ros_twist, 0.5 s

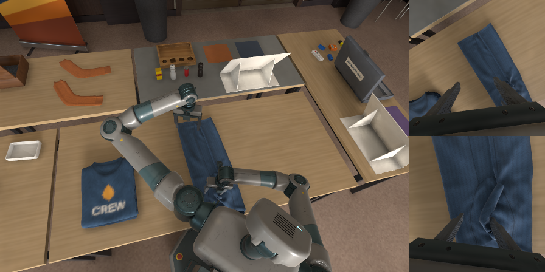R 281 210 43, -9 9 -99, 50 -86 -13, 80. L 428 484 290, 1 0 -100, 43 -90 0, 99. Base. Camera -78 146 1253, 46 21 -86, 53 -85 7

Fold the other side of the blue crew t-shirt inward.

right_twist: {linear: {x: -0.074, y: 0.047, z: 0.002}, angular: {x: 0.07, y: 0.08, z: 0.00}}
right_gripper: {position: 0.080}
left_twist: {linear: {x: -0.002, y: 0.001, z: 0.000}, angular: {x: 0.00, y: 0.00, z: 0.00}}
left_gripper: {position: 0.099}
cmd_vel: {linear: {x: 0.000, y: 0.000}, angular: {z: 0.000}}
